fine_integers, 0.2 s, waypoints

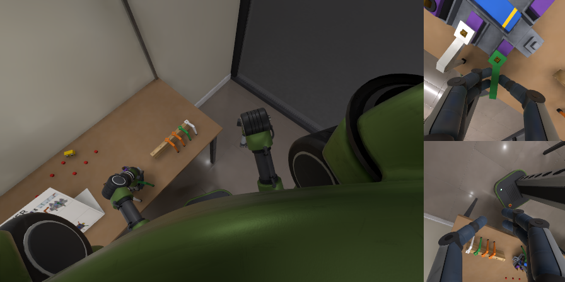R 316 -247 319, -13 2 -99, -88 45 12, 25, tips 0 -22 146, 12 21 147, -12 21 147. L 338 294 82, -6 4 -100, 88 -47 -7, 8, tips 0 14 145, 12 -11 147, -12 -11 147. Base. Camera 85 -18 1006, 36 -12 -93, -32 -95 0
31559,-24697,31885,15924,-25909,-1288,2513,0,-2157,14561,1152,2057,14713,-1151,2074,14702,33838,29421,8206,-26347,-15830,503,757,0,1372,14484,1152,-1076,14682,-1152,-1115,14656,0,0,0

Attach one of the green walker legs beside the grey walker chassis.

31568,-24695,31882,15923,-25908,-1294,2536,0,-2202,14508,1151,2046,14733,-1152,2066,14723,33870,29412,8077,-26351,-15824,492,0,0,1315,14428,1151,-1030,14631,-1151,-1066,14604,-50,-53,-8
